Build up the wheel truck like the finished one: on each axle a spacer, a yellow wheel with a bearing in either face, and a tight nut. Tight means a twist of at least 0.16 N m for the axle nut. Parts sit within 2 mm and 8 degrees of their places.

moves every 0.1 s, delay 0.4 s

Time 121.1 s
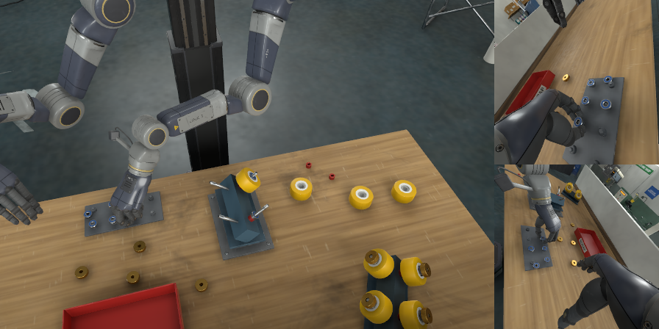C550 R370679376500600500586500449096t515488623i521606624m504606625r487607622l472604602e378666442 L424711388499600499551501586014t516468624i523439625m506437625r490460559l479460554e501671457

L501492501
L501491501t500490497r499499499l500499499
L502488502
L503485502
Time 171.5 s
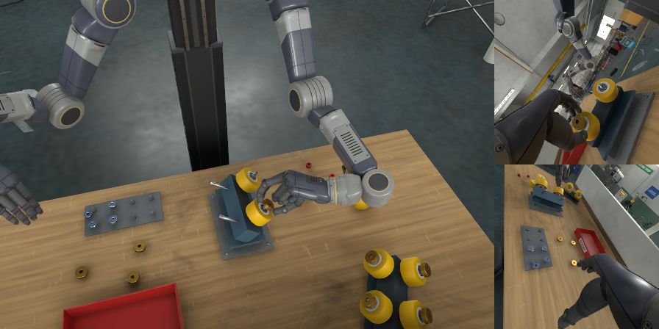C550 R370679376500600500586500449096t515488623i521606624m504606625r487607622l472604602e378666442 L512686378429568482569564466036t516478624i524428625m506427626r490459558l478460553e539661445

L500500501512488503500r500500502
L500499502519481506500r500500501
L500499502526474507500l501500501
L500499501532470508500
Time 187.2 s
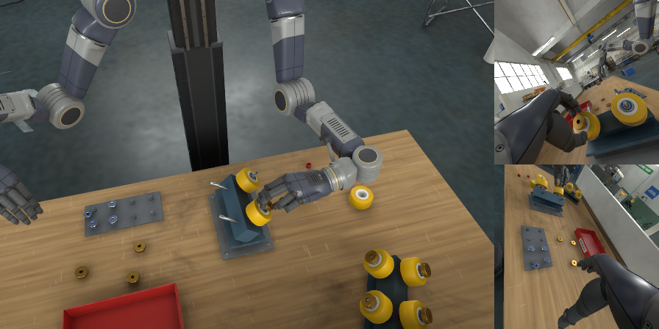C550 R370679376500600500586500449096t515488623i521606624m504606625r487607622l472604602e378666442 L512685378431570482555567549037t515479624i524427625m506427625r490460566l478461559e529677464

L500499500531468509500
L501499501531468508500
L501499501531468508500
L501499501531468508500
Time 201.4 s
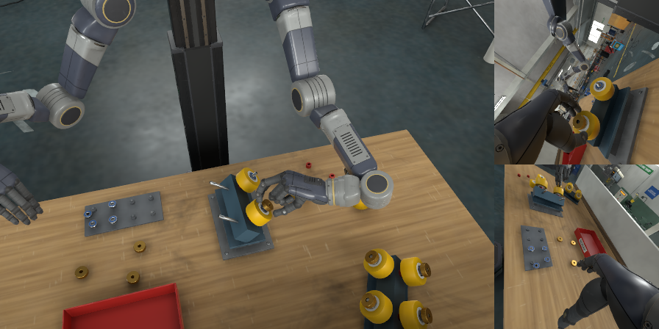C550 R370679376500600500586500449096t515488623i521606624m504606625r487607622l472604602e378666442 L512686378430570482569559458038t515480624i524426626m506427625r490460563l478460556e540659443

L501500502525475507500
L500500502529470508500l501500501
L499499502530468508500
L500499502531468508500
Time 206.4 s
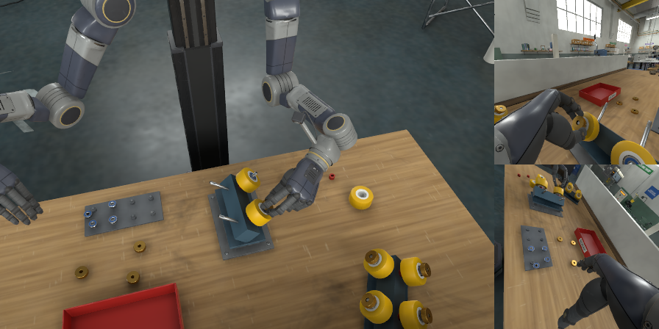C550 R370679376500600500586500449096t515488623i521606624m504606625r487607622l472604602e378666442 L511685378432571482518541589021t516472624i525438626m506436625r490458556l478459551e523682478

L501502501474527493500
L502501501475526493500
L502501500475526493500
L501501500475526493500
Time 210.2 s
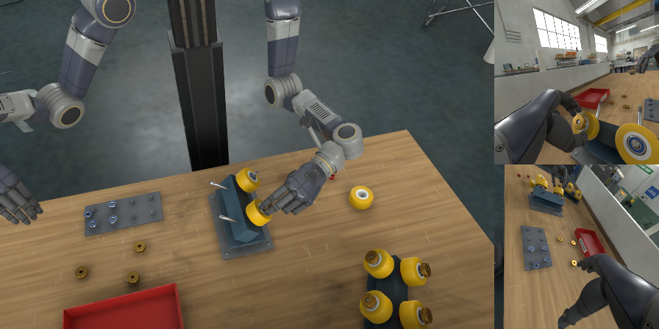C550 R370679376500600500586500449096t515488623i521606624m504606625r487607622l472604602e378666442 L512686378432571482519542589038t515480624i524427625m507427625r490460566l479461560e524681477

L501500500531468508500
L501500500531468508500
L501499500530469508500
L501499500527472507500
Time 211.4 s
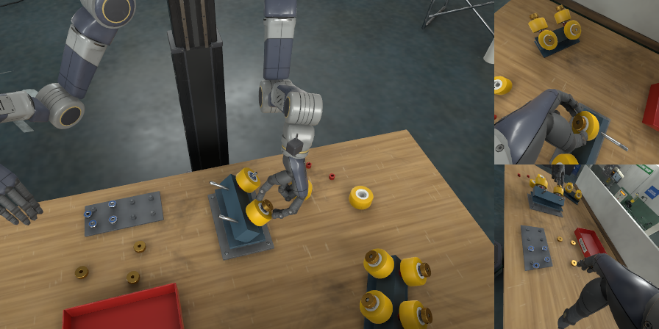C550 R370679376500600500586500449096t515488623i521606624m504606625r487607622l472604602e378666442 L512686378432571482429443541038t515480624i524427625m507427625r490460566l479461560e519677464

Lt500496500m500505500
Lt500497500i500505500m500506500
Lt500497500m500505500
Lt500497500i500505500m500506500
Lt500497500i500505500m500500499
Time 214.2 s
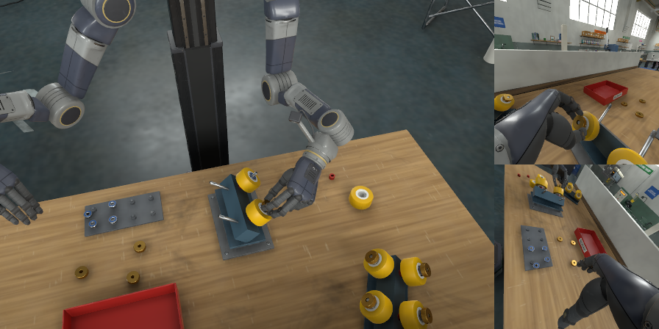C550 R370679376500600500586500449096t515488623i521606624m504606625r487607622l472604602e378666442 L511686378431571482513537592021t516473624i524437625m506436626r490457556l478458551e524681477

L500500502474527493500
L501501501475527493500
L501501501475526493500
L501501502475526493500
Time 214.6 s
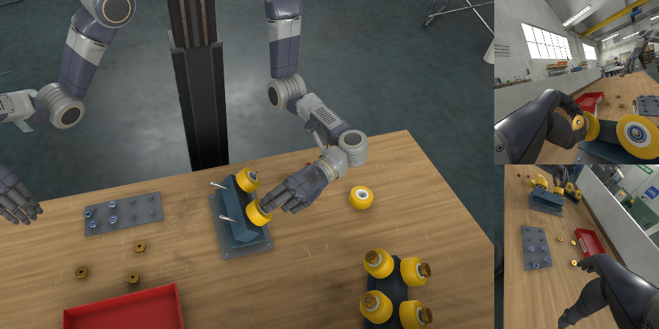C550 R370679376500600500586500449096t515488623i521606624m504606625r487607622l472604602e378666442 L511686378431570481549564559021t517472624i524437625m506436626r490457556l478458551e530677466

L501501501476525493500
L501501501478523493500
L501500501482518495500
L500501501488513496500
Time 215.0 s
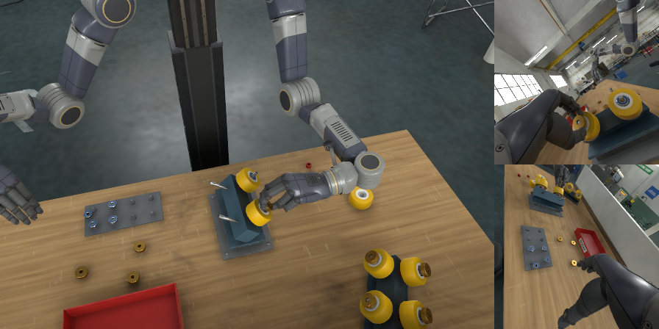C550 R370679376500600500586500449096t515488623i521606624m504606625r487607622l472604602e378666442 L511686378430569481568572514021t516472624i524437625m506436626r490457556l478458551e535671456

L500501502493508497500
hold
L500500501499501499500
hold
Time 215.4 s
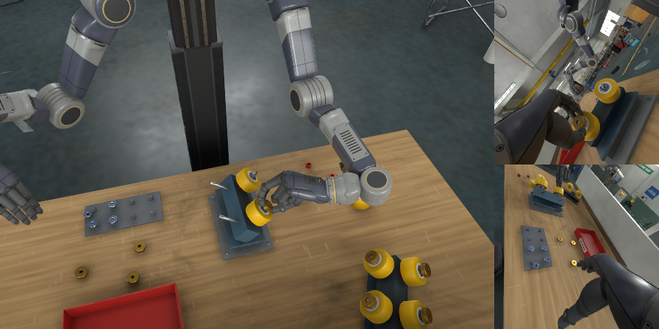C550 R370679376500600500586500449096t515488623i521606624m504606625r487607622l472604602e378666442 L511686378430569482571563468021t515472624i524437625m506436626r490457556l478458551e540661445

hold
Lt500491498i499505499m500506498
Lt500498500i500501500m500501500
Lt500501500i500499500m500499500
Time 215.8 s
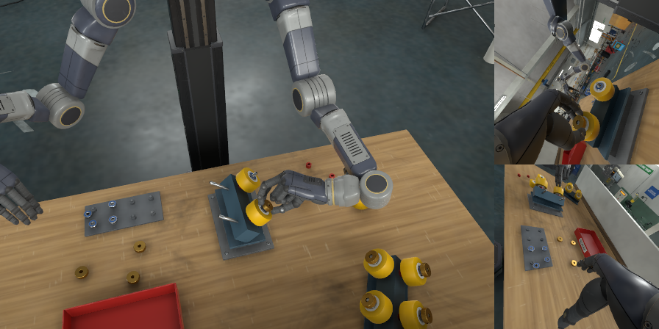C550 R370679376500600500586500449096t515488623i521606624m504606625r487607622l472604602e378666442 L511686378430569482569559458021t515472624i524437625m506436626r490457556l478458551e541659443

Lt500502500i500497500m500497500
Lt500503500i500496500m500496500
Lt500506500i500492500m500492500r500501501l500501501
L501500502m500493499r500501502
Lt500503500m500496499r500502506l501502505
Lr500501504l500501504
Li499500500l501502504
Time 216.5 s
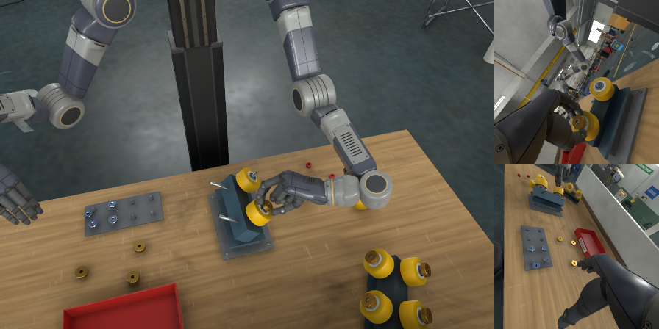C550 R370679376500600500586500449096t515488623i521606624m504606625r487607622l472604602e378666442 L511686378431570483569559458028t515475624i524433626m506432626r490457556l478458551e541659443

L500499501501498501500r500502503l501502503
L500499501505495501500r500502503l501501503
L500499501510490502500r500501503
L501499502516483504500r500500502
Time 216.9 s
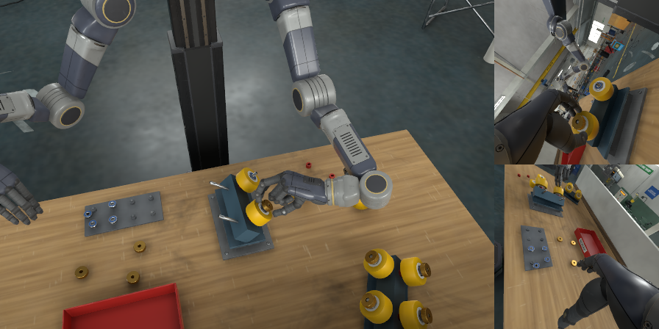C550 R370679376500600500586500449096t515488623i521606624m504606625r487607622l472604602e378666442 L511686378431570483570559458038t515480624i524427626m506426625r490459561l478460556e541659443

L501499502521477506500l500500501
L501499502526472508500r500499502
L500499502530470509500l500499501
L500499501531469508500
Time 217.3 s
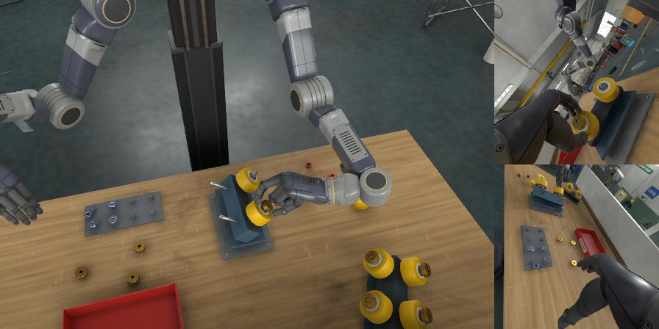C550 R370679376500600500586500449096t515488623i521606624m504606625r487607622l472604602e378666442 L511686378431570482572564474038t515480624i523427626m506426625r490461564l479462558e540662445

L500499501531468508500
L500499501531468509500
L500498501531468509500
L501498501531468508500
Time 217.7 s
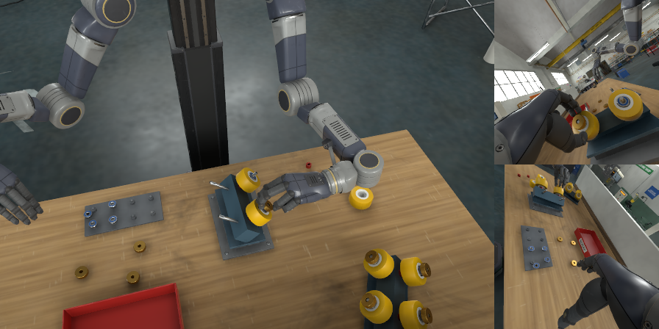C550 R370679376500600500586500449096t515488623i521606624m504606625r487607622l472604602e378666442 L511686378431570482560569541038t515480624i523427626m506426625r490460566l479461559e531675463

L501499501531468508500
L500499501531468508500
L500499501531468508500
L500499500531468509500
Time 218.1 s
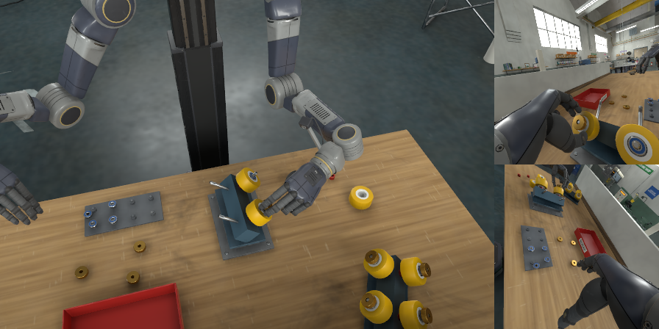C550 R370679376500600500586500449096t515488623i521606624m504606625r487607622l472604602e378666442 L511686378431570482525546585038t515480624i523427626m506426625r490460566l479461560e525681474

L501500500531468509500
L502500500531468508500
L502499500530469507500
L501499501527473506500
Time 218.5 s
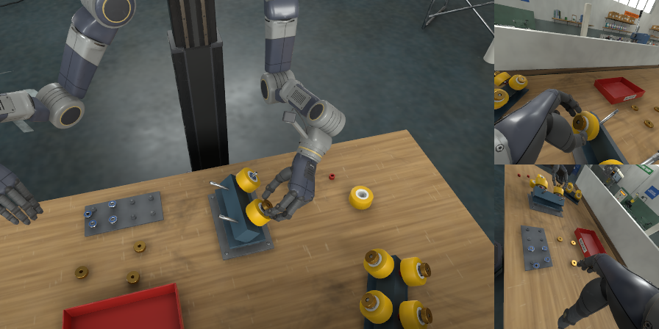C550 R370679376500600500586500449096t515488623i521606624m504606625r487607622l472604602e378666442 L511686378432571482476501597038t515480624i523427626m506426625r490460566l479461560e522682481

L501500502522478505500
L500500501515485504500
L500500501509491503500
L501499501504496501500
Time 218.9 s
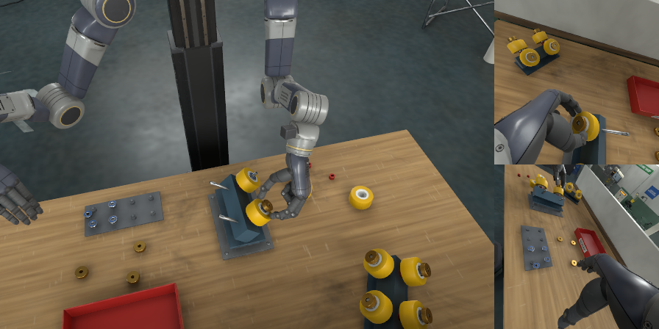C550 R370679376500600500586500449096t515488623i521606624m504606625r487607622l472604602e378666442 L512686377432571482435453561038t515480624i523427626m506426625r490460566l479461560e521679469

L501499501
hold
Lt500496500i500506500m500505500
hold
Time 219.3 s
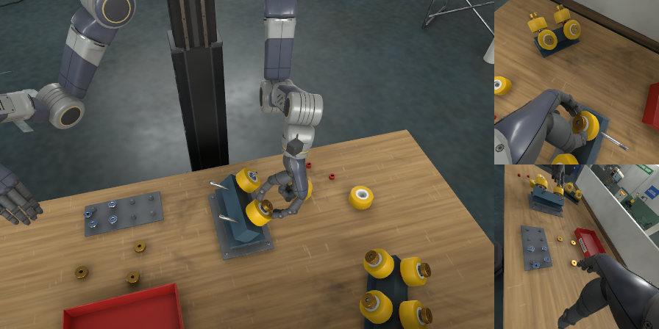C550 R370679376500600500586500449096t515488623i521606624m504606625r487607622l472604602e378666442 L511686378432571482429443541038t515480624i523427626m506426625r490460566l479461560e520677464

Li500506500
Lt500497501i500506500m500505500
Lt500497501i500506500m500505500
Lt500496500i500506500
Lt500499500i500501500
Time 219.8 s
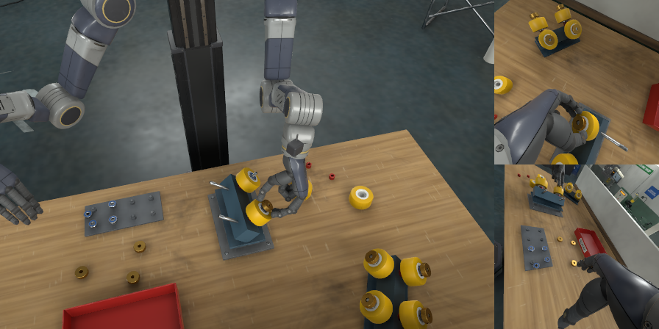C550 R370679376500600500586500449096t515488623i521606624m504606625r487607622l472604602e378666442 L511686377432571482429443541030t515476624i523432626m506431625r490460566l479461560e520677464

Lt501493498i500504498m500502499r500500499
Lt501486497i499507498m500505498r500500497l500500497
Lt502481495i499510497m500508497
L501500502499501500500i498510497r500500497
L501500502496504499500t501482495i498511497m500509497r500500497l501499498
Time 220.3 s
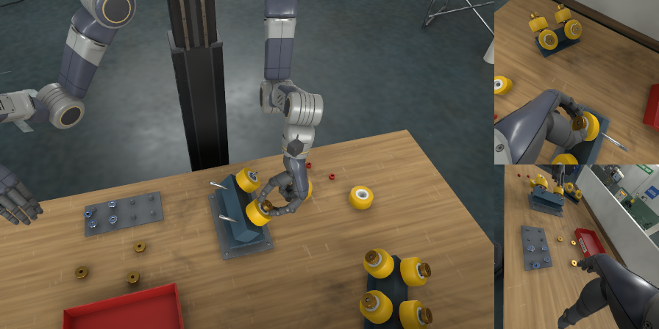C550 R370679376500600500586500449096t515488623i521606624m504606625r487607622l472604602e378666442 L512686377432571482429443541024t515474625i524437626m506435625r490460566l479461560e520677464

L500500501492509498500r500500497l501499498
L500500501486514497500r500500497l501499498
L500500502481519496500t501483495i499510497m500507497r500500497l500500498
L500501502478523494500t501482494l500500498
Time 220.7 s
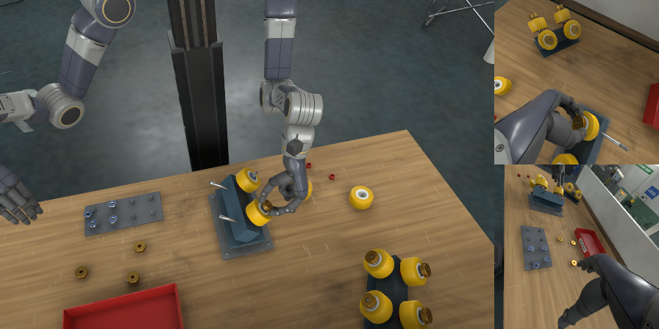C550 R370679376500600500586500449096t515488623i521606624m504606625r487607622l472604602e378666442 L512686378432571482430444545021t515473625i524437626m506436625r490460562l479460556e520677465

L500501501475525494500r500499497l500500498
L500500502474526494500t501482495l500500498
L500500502474526493500i497510497l500499498
L501501502475526493500
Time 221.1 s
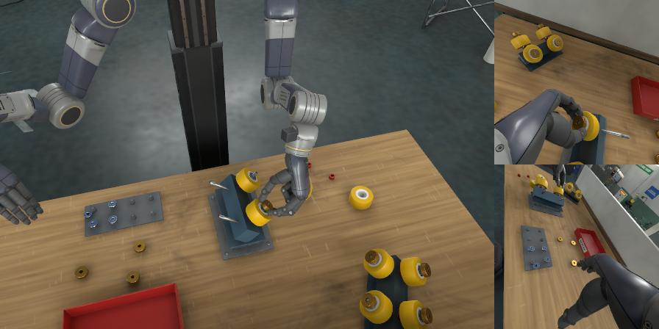C550 R370679376500600500586500449096t515488623i521606624m504606625r487607622l472604602e378666442 L511686377432571482444465575021t516473624i525438626m506436625r490460559l479460554e521681474

L501501502475526494500m500508497r499499499l500499499
L501501502474526494500
L501501502474526494500
L500501502475526494500
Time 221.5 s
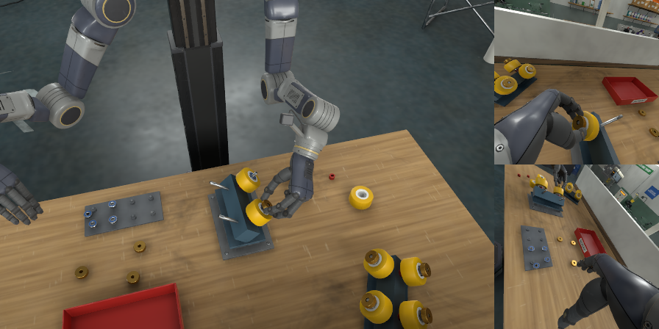C550 R370679376500600500586500449096t515488623i521606624m504606625r487607622l472604602e378666442 L511686377432571482473498596021t516473624i524437626m506436625r490459557l479459552e522682480

L500501502475526494500
L500501501474526494500
L500501501474527493500e510490470
L501501501475527493500t499482495i499511496r500499499
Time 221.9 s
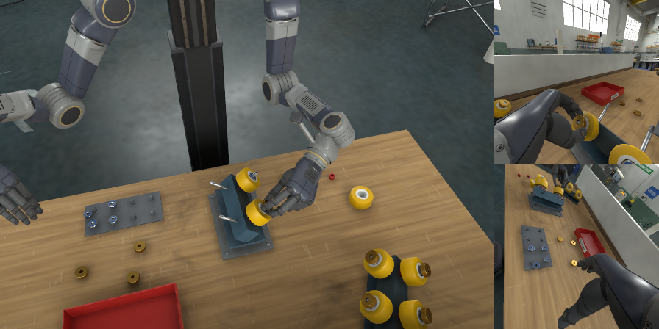C550 R370679376500600500586500449096t515488623i521606624m504606625r487607622l472604602e378666442 L511686378431570481513537592021t516472624i524437626m506436625r490458556l478458551e524682479

L501501501475527494500
L501501501475526494500
L501501501474526493500
L500500501474527493500
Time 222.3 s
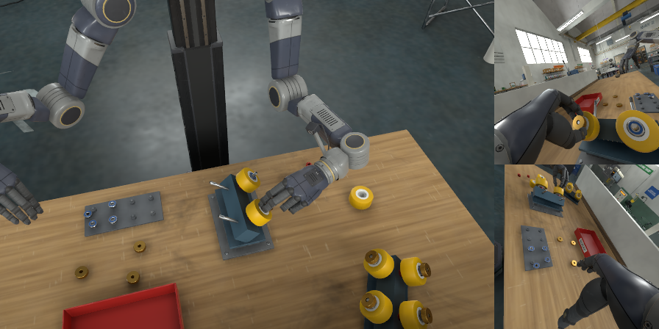C550 R370679376500600500586500449096t515488623i521606624m504606625r487607622l472604602e378666442 L511686378431570481553566553021t516472624i524437626m506436625r490458556l478458551e529677466

L500500501476526493500
L501500501479523494500
L500500501482519495500
L500500501487513496500
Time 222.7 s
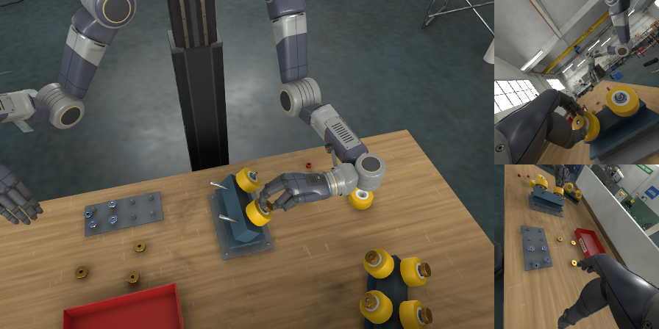C550 R370679376500600500586500449096t515488623i521606624m504606625r487607622l472604602e378666442 L511686378431569481570572507021t516472624i525437626m507436625r490457556l478458551e534671456

L500500501493508498500
L500500501497504499500
hold
hold
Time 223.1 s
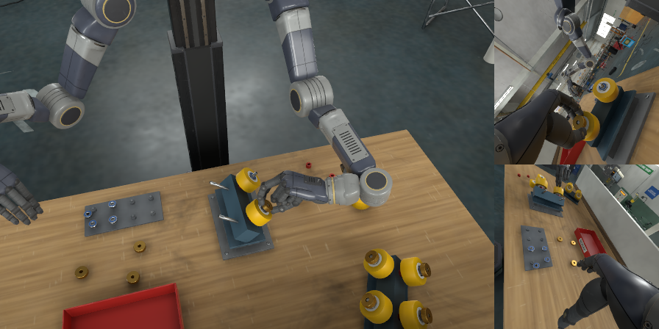C550 R370679376500600500586500449096t515488623i521606624m504606625r487607622l472604602e378666442 L511686378430569482571561465021t516472624i525437626m507436625r490457556l478458551e540662445

hold
hold
Lt500490497i498507498m500505498
Lt500498500i500501500m500501500
Lt500501500i500499500m500499500
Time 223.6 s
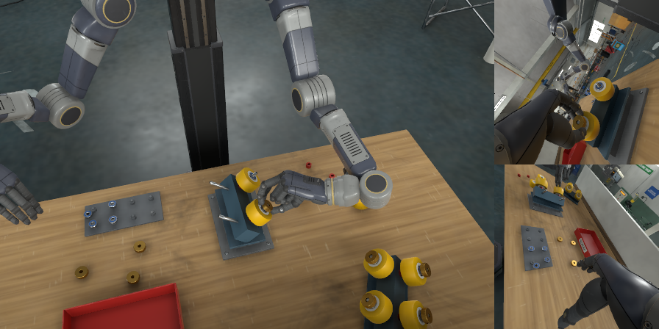C550 R370679376500600500586500449096t515488623i521606624m504606625r487607622l472604602e378666442 L511686378430570482569559459023t516473624i525436626m507435625r490457556l478458551e540659443

Lt500502500i500497500m500497500
Lt500503500i500497500m500496500
Lt500506500i500492500m500494500r500501501l500501501
Li499492500m500494500r500503503
Lm500496500r500500505l501502505
Lt499501500i499498499r500501504l500501504
Lr500500507l500501503
L501499501501499500500r500501505l501502503
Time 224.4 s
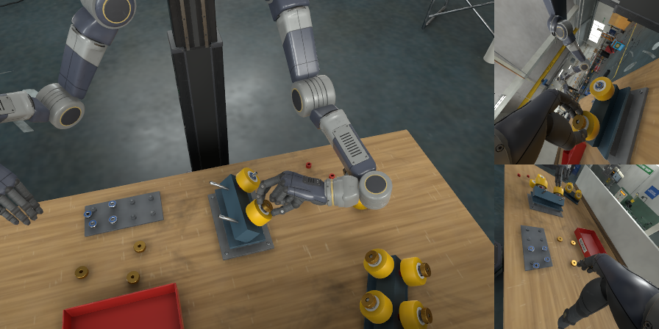C550 R370679376500600500586500449096t515488623i521606624m504606625r487607622l472604602e378666442 L511686378430570482569559459033t516478625i525431626m507429625r490458556l478459551e540659443

L501499501504495501500r500500504l501501503
L501500502510490503500r500500502
L501500503516483504500
L501499502522477506500l500500501
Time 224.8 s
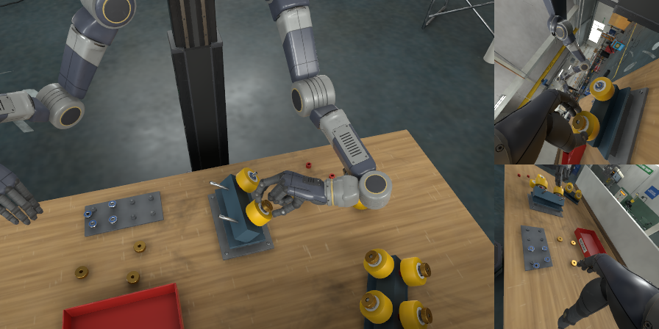C550 R370679376500600500586500449096t515488623i521606624m504606625r487607622l472604602e378666442 L511686378430570482569559459038t515480625i524427625m507427625r490459561l478460555e540659443

L501498502527472507500l500500501
L500498502530470508500
L500499502531468509500
L500499501531468508500
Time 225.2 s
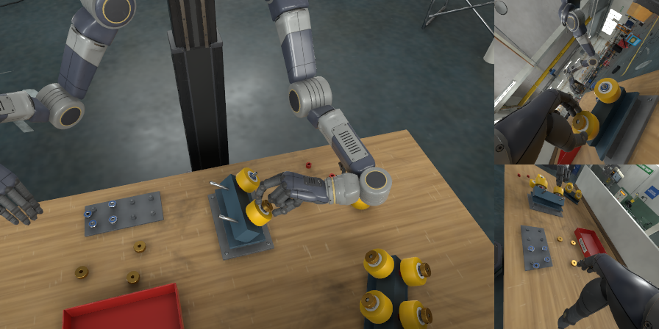C550 R370679376500600500586500449096t515488623i521606624m504606625r487607622l472604602e378666442 L511686378431570482572567486038t515480625i524427625m507427625r490460566l479461558e537667451

L500499501531468508500
L500499501530468509500
L500499501530468509500
L500499501531468508500
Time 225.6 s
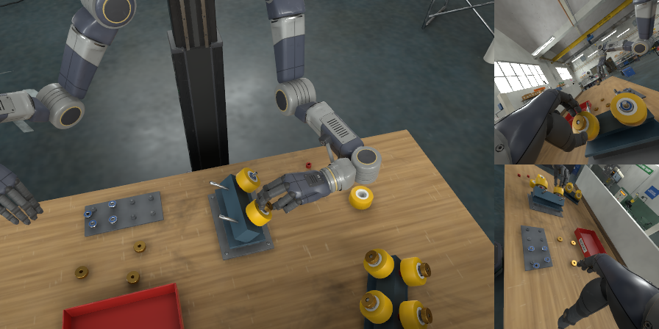C550 R370679376500600500586500449096t515488623i521606624m504606625r487607622l472604602e378666442 L511686378431570482559569542038t515480625i524427625m507427625r490460566l479461559e531676463

L500499501531468508500
L500499501531468509500
L500499501531468509500
L501500500531468508500
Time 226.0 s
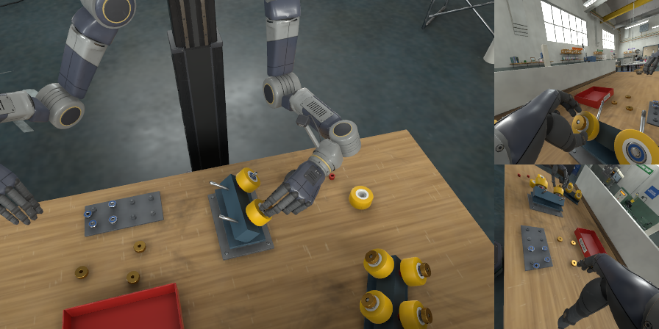C550 R370679376500600500586500449096t515488623i521606624m504606625r487607622l472604602e378666442 L511686378431570481512536592038t515480625i524427625m507427625r490460566l479461559e523682480

L501500500531468508500
L501499500530469508500
L501500500527473507500
L500500501522478505500
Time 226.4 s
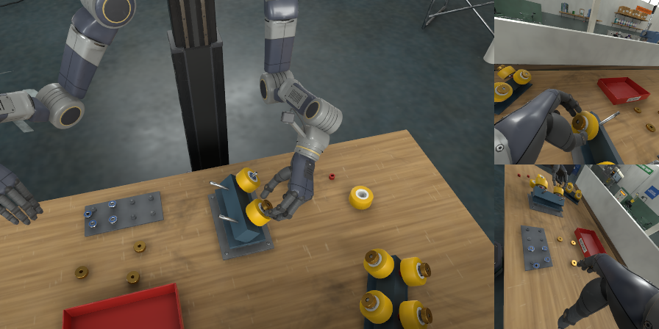C550 R370679376500600500586500449096t515488623i521606624m504606625r487607622l472604602e378666442 L511686378431570482469495595038t515480625i524427625m507427625r490460566l479461559e521682481

L501500501516485504500
L501500501509491503500
L501500501504497501500
hold
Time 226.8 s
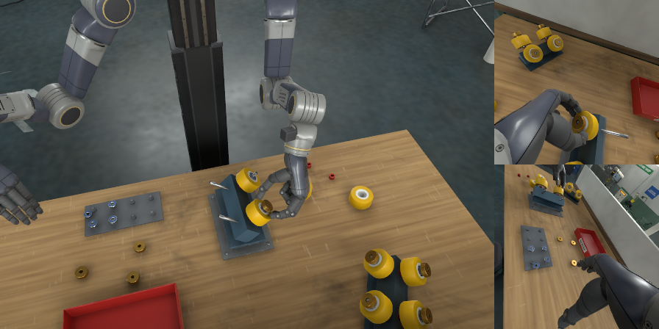C550 R370679376500600500586500449096t515488623i521606624m504606625r487607622l472604602e378666442 L511686377432571481435453560038t515480625i524427625m507427625r490460566l479461559e520679470

L501499501500500500500
Lt500494500i500504500m500505500
hold
Lm500505500
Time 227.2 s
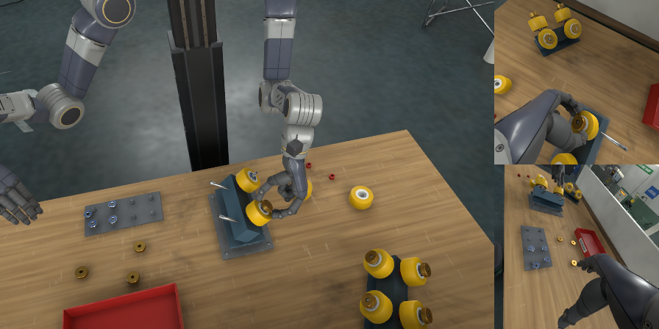C550 R370679376500600500586500449096t515488623i521606624m504606625r487607622l472604602e378666442 L511686377432571482429442541038t515480625i524427625m507427625r490460566l479461559e519677464

Lt500495500i500504500m500505500
Lt500495500m500505500
Lt500500499i500504500m500505500
L500500501499501500500t500501500i500504501m499500500
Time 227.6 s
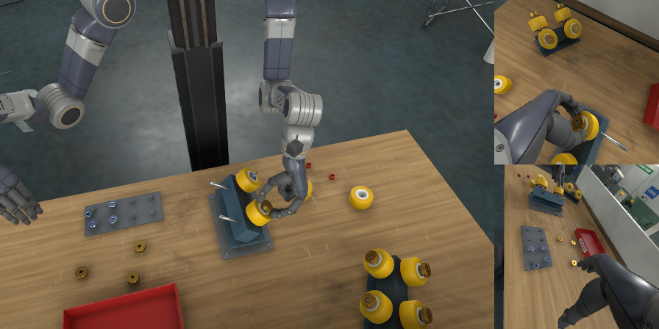C550 R370679376500600500586500449096t515488623i521606624m504606625r487607622l472604602e378666442 L511686377432571482429442541029t515474625i524431625m507431625r490460566l479461559e519677464

L500500501496504499500m500499499
L501499502492508498500i500505500
L501499502486514497500t500496499i500503499m500502499
L500499502482519496500t501487497i499507498m500507499r500500498l500499499
L500499502478522494500t502479494i498510497m499511497r500500497l501500497
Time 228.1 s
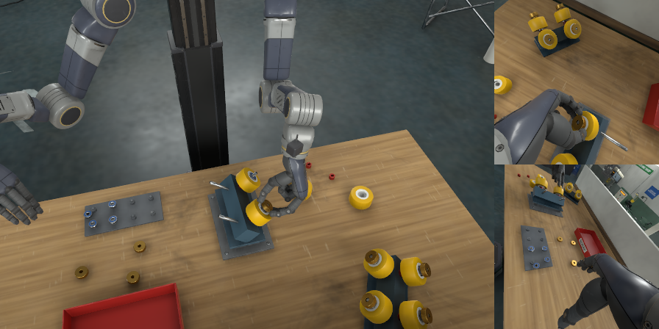C550 R370679376500600500586500449096t515488623i521606624m504606625r487607622l472604602e378666442 L511686377432571482430443543025t515475625i524435626m506434626r490460566l479461559e519677464

L501500502476524494500t502474491i498513495m499513495
L501500502475525494500t502472490i498514495m499513494r500500497l501499497
L502500502475525494500t501473490r500500497l501500497
L502500502475524494500
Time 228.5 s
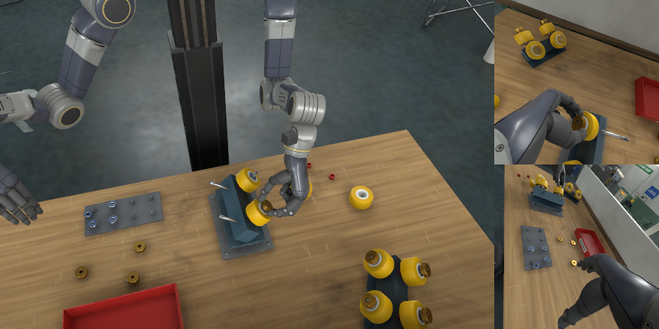C550 R370679376500600500586500449096t515488623i521606624m504606625r487607622l472604602e378666442 L511686377432571483440460570022t516473624i524437626m506434625r490460565l479461558e521681473

L502500502475524494500r500500497l500500498
L502500502475525494500
L502500501475525494500t496475491r500499497l500499498
L502500501475525494500
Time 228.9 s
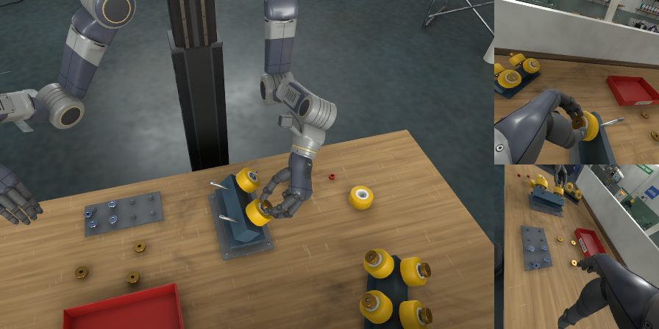C550 R370679376500600500586500449096t515488623i521606624m504606625r487607622l472604602e378666442 L511686377432571482471496596020t517471624i525438625m505436625r490460561l480461555e522683481

L502500501475526494500t492475491i497514495r500499498l500499499
L502499501475526494500
L501499502475525494500t489475490i497516494m501510496r499499499l500499499
L501499502474525493500
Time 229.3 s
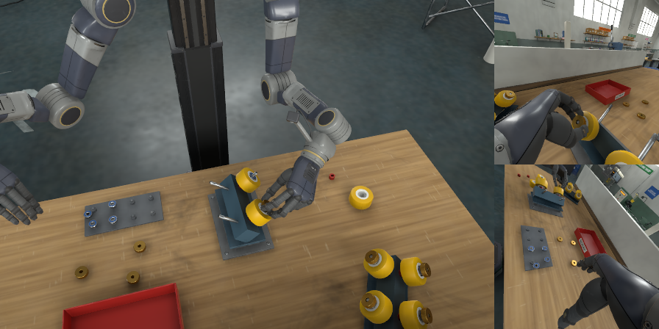C550 R370679376500600500586500449096t515488623i521606624m504606625r487607622l472604602e378666442 L511686378432570481509533594018t522470624i525437625m505437624r490459558l479460552e524682478

L502501501474525493500t488476490i497513495r500499499l500499499
L503501500475525493500t487477491m501513495r500499499
L504501499476524493500t486478491i498509497m501513494
L505501497478522494500t485481492i499507498m500514494r500499499
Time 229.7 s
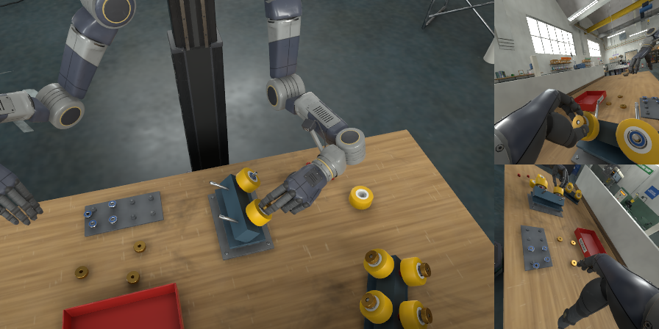C550 R370679376500600500586500449096t515488623i521606624m504606625r487607622l472604602e378666442 L511686378431570482541559570017t523470624i524438625m505437624r490459557l479459552e527680471

L505501496482517495500t496481492i499507498m499513495
L504500495488511496500t496480491i499509497m499515494
L504499495493507497500
L503500496496503498500
